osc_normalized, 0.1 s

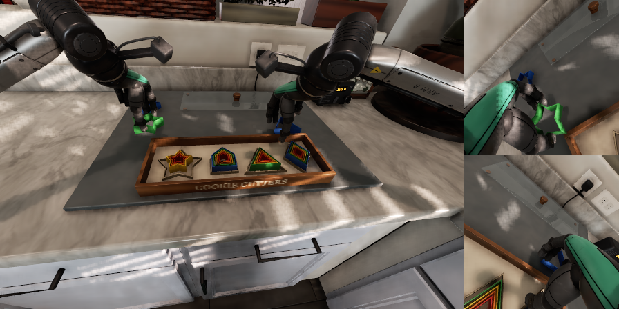R 500 -181 81, 1 -1 -100, 100 -6 1, 65, tips 15 7 124, 24 87 125, 6 87 125, -10 40 66, -22 39 60. L 564 138 83, -1 1 -100, -100 6 1, 46, tips 15 -16 124, 25 -77 125, 6 -77 125, -10 -42 57, -22 -41 52. Base. Head -11 31. Camera 165 10 315, 72 -17 -67, -18 -98 6

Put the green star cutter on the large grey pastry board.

[-0.087, 0.074, -0.005, 0.000, 0.000, 0.000, -0.21, -0.006, -0.039, 0.000, 0.000, 0.017, 0.000, 0.000, 0.016, 0.000, 0.000, 0.000, 0.013, 0.000, 0.000, 0.013, 0.105, 0.073, 0.002, 0.000, 0.000, 0.000, 0.35, 0.000, 0.000, 0.000, 0.000, 0.000, 0.000, 0.000, 0.000, 0.000, 0.000, 0.000, 0.000, 0.000, 0.000, 0.000, 0.000, 0.000, 0.000, 0.000, 0.000]
